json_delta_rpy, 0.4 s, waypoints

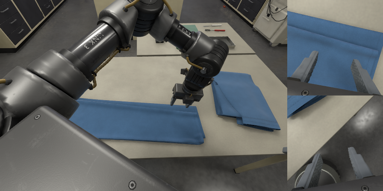R 484 -363 141, 26 -1 -97, 0 -100 1, 50. L 505 66 112, 3 13 -99, 42 -90 -10, 63. Base. Head 30 52. Camera 116 37 626, 53 31 -79, 50 -87 0

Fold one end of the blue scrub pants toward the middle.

{"right": {"position": {"x": -0.1, "y": 0.1, "z": 0.1}}, "left": {"position": {"x": 2.6, "y": -113.1, "z": -52.6}, "rotation": {"roll": -2.4, "pitch": 3.8, "yaw": 6.5}}, "base": {"forward": 0.1, "left": 0.0, "turn_left": 0.0}}
